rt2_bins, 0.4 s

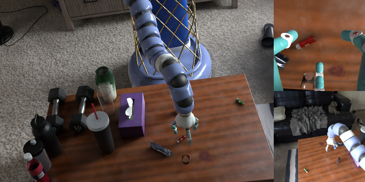R 839 36 37, 0 0 -100, 39 92 0, 88, tips 0 -52 147, 45 26 147, -45 26 147. Camera 1875 -18 1404, -70 -9 -71, 2 99 -15

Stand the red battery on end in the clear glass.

0 127 126 124 128 128 126 141 128 139 123 119 123 123 137 123 123
